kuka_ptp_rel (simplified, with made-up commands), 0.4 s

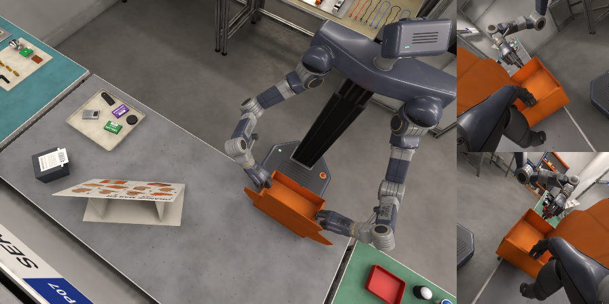R joints 41 50 -50 78 81 -96 -67, 495 -163 96, 1 11 -99, 2 99 11, 60, tips 15 9 124, 24 84 126, 7 84 126, -10 40 66, -21 39 59. L joints 32 47 -35 76 72 -104 -70, 498 160 97, 1 -11 -99, 1 99 -11, 61, tips 15 -9 125, 24 -84 126, 7 -85 127, -10 -40 66, -22 -40 59. Torso joints 599. Base. Camera 925 -118 1183, -39 -19 -90, -55 84 5

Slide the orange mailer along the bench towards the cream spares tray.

R: PTP_REL {A1 -4.80, A2 3.11, A3 -1.89, A4 0.57, A5 -1.31, A6 2.46, A7 6.09}
R: GRIP(59.7)
R: SET_middle({middle_x -1.1, middle_y 0.1, middle_z -1.2})
L: PTP_REL {A1 -4.73, A2 2.25, A3 -1.12, A4 0.66, A5 -1.97, A6 1.79, A7 5.17}
L: GRIP(60.6)
L: SET_middle({middle_x -0.6, middle_y 1.7, middle_z -1.7})
SET_torso({t1 1.4})
